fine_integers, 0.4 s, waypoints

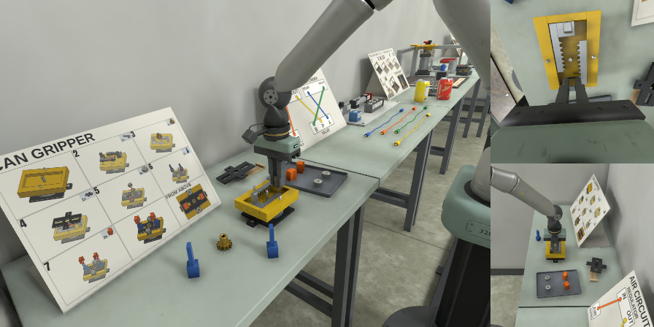R 278 -448 877, 1 0 -100, 0 -100 0, 11. Camera 804 -42 1229, -65 -64 -41, -67 73 -8
27818,-44792,87709,31409,-45,86,1148

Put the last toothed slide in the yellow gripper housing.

27750,-44876,86958,31446,97,30,0
